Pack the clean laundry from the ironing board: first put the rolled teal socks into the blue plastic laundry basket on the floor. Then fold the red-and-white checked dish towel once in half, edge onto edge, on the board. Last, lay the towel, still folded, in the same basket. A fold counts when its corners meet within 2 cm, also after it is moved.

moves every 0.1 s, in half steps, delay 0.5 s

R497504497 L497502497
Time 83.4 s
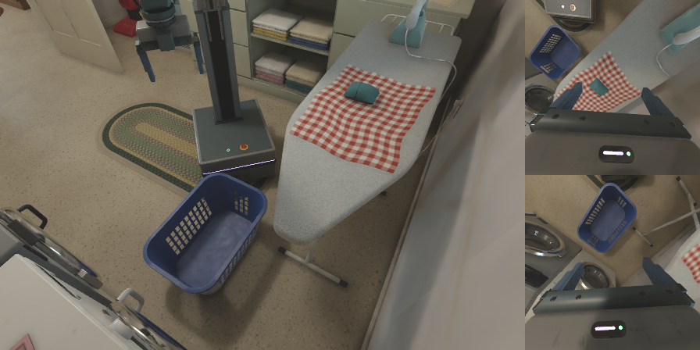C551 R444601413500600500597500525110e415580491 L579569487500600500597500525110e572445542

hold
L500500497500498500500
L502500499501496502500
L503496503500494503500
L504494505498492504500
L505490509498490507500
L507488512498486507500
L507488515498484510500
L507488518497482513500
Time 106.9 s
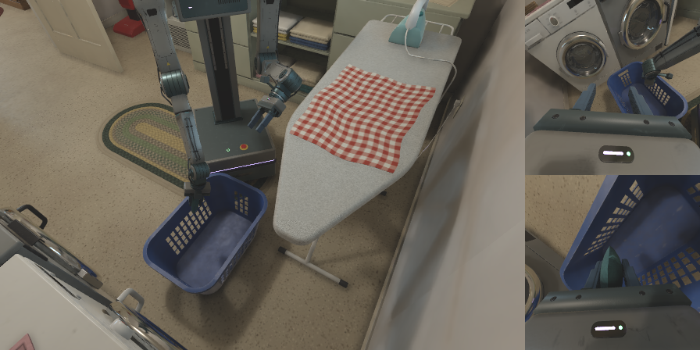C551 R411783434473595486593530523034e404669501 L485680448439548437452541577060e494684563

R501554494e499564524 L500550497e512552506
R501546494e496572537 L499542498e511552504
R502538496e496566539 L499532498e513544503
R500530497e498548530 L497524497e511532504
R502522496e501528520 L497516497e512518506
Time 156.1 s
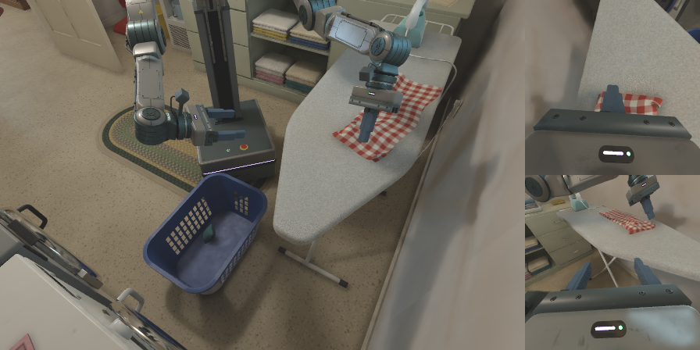C551 R481628398588530537539499408079e407604463 L560634385480582447432528568000e536601496

hold
hold
L511518494506494501500
L524532491511486501500
L533536486507484502500
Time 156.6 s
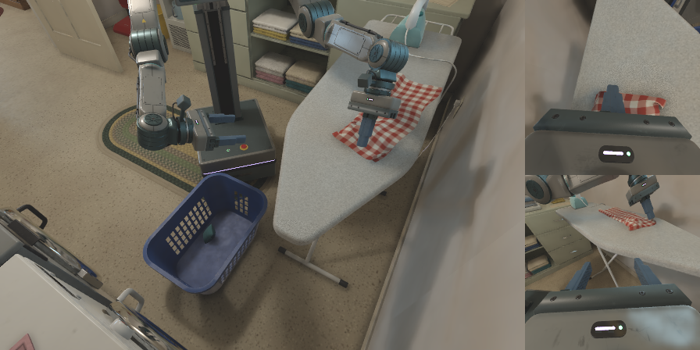C551 R481631398588530537539499408079e407610463 L560637385480582447432528568000e537606496

L534528482494488502500
L530518480481494502500
L528510477477498503500
L522506477477500503500
L519506476478500502500
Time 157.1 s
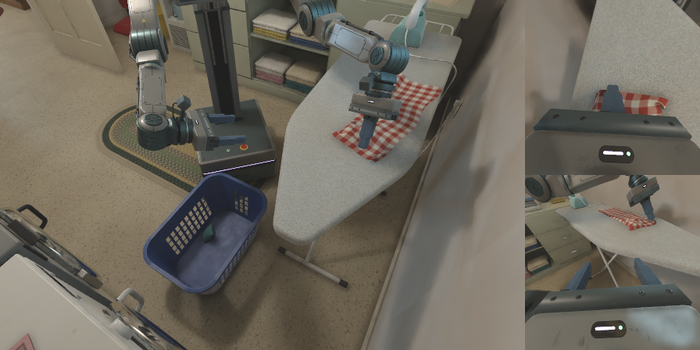C551 R481632398588530537539499408079e407610463 L562639384481584448430526567000e537603495

R499506496 L515506483483500501500
L510506490
L504484499
L501456504500500500510
L494444515506500498507
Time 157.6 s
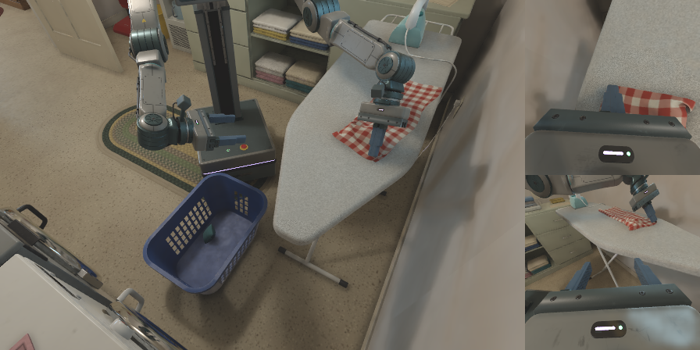C551 R481632398588531537539499408079e407610463 L569643381482577439426530560000e540601495

L485450525516500497509
L472470536528498493500
L464488542536496491508
L461502547541496490500
L461506550544496490506
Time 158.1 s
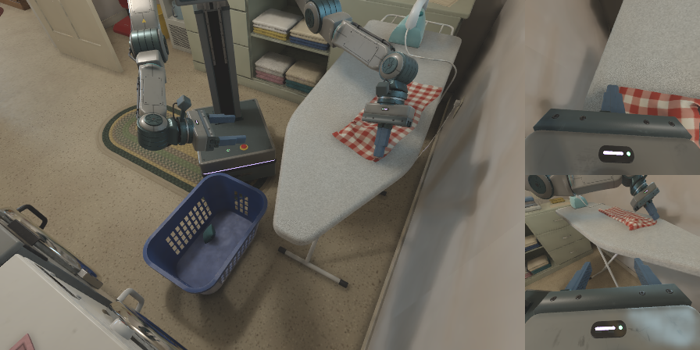C551 R481632398588530537539499408079e407610463 L571640379482572433426534557000e541603497

L459506551545496489500
L459504551545496489505
L456504551545496489500
L458504553544496490505
L456502551544496490500
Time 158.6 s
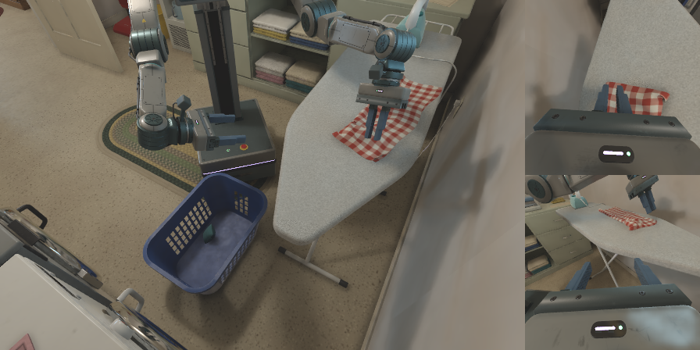C551 R481632398588530537539499408079e407610463 L565633389487586451426525563020e537606496

L459500551544496490500
L468500537535496492500
L482502520
L494504505
hold
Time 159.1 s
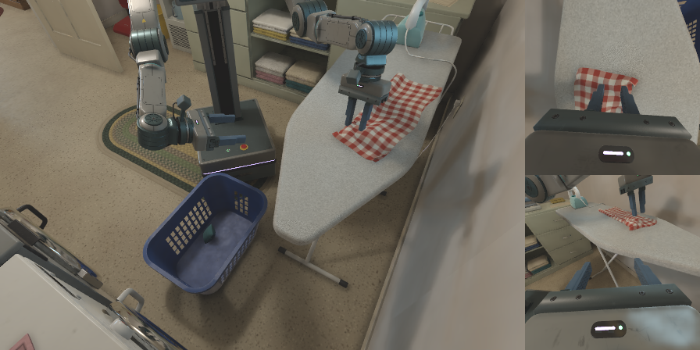C551 R481632398588530537539499408079e407610463 L556633401496598482426509566030e529604492

hold
hold
hold
hold
L499504496
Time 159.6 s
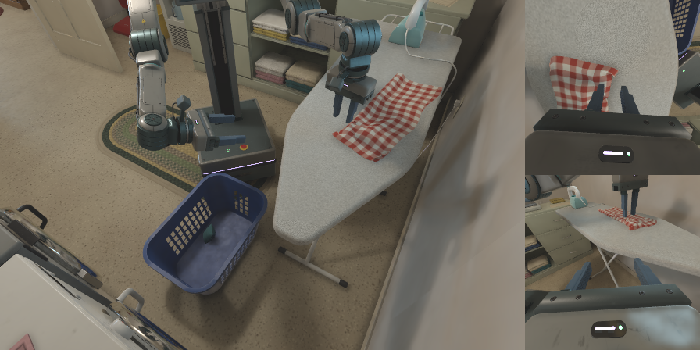C551 R480632398588530537539499408079e407610463 L551633408500600500424500565030e525601490

L501504494
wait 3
L501524494
L505544493
L508560491
L510558490
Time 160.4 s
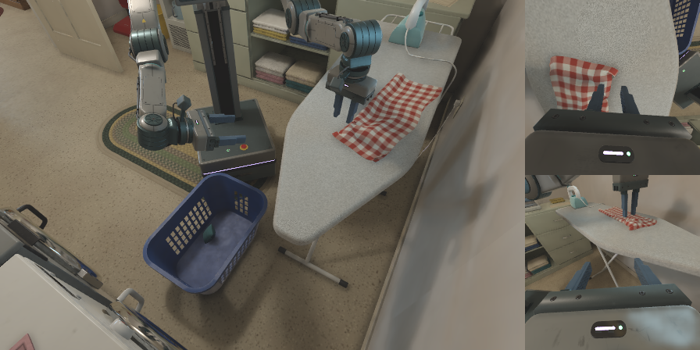C551 R481632398588530537539499408079e407610463 L551633407500600500424500566030e525601490

L505542491
hold
L499508496
hold
hold
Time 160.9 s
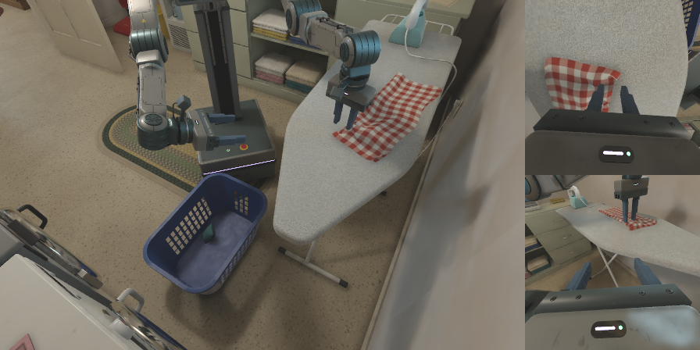C551 R481632398588530537539499408079e407610463 L552640407500600500424500565030e526602490

hold
L499508496
L499512496
L499516496
L499518496
L499518496
L499518498
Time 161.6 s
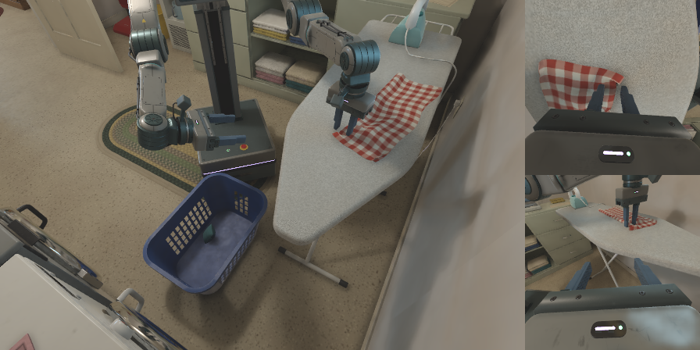C551 R481632398588530537539499408079e407610463 L553643406500600500424500566030e526602490

L499518498
L499504496
hold
hold
hold
